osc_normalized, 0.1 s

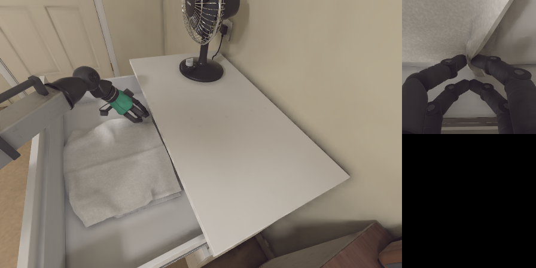R 590 -684 58, 0 -59 -81, 100 0 0, 2, tips 19 -9 146, 18 10 147, -18 5 147, -18 -5 147. Camera 13 -608 602, 55 -37 -75, -43 -89 12

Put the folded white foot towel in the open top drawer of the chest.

[0.025, 0.002, 0.000, 0.000, 0.000, 0.000, 1.00, 0.000, 0.000, 0.000, 0.000, 0.000, 0.000, 0.000, 0.000, 0.000, 0.000, 0.000, 0.000]
